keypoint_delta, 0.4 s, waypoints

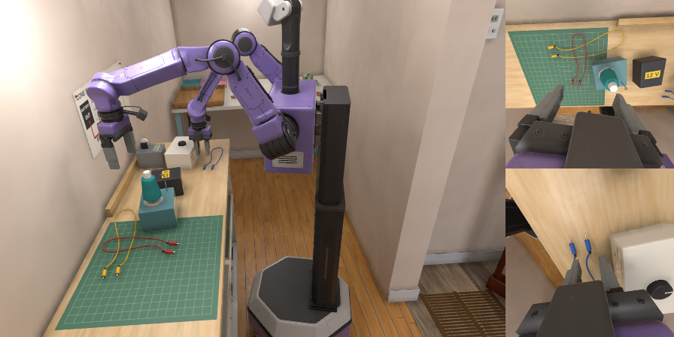R -262 691 1373, 0 100 0, -99 0 12, 36. L -419 461 911, 0 100 0, 18 0 98, 94. Base. Camera 770, -3 50 87, 100 5 0

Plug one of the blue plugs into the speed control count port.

R502522492499499503498499496 L500500500 B500500500
